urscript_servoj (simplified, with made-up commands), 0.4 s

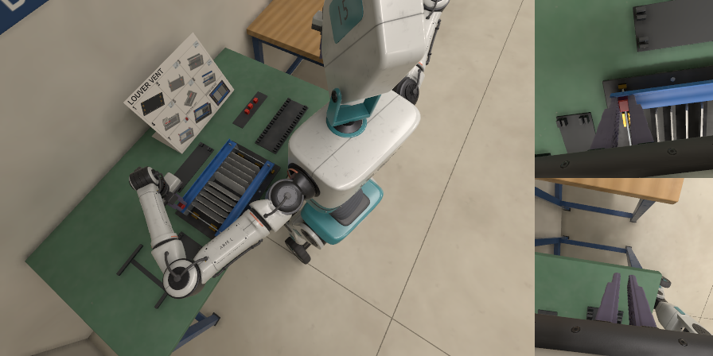R joints 129 64 -123 101 -74 91 106, 438 -370 155, 0 -1 -100, -96 -27 1, 13. L joints 106 91 -104 106 -90 91 31, 360 494 68, 0 1 -100, 27 -96 -1, 15. Torso joints 360. Base. Camera -96 371 929, 33 -21 -92, -67 -74 -7
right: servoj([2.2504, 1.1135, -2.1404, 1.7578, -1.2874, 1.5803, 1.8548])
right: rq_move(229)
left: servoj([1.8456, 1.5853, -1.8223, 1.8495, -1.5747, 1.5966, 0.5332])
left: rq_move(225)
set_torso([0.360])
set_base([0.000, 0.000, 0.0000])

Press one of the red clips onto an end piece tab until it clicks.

right: servoj([2.2505, 1.1143, -2.1407, 1.7583, -1.2879, 1.5798, 1.8545])
left: servoj([1.8487, 1.5897, -1.8134, 1.8522, -1.5704, 1.6044, 0.5318])
left: rq_move(254)
set_base([0.000, 0.000, 0.0005])
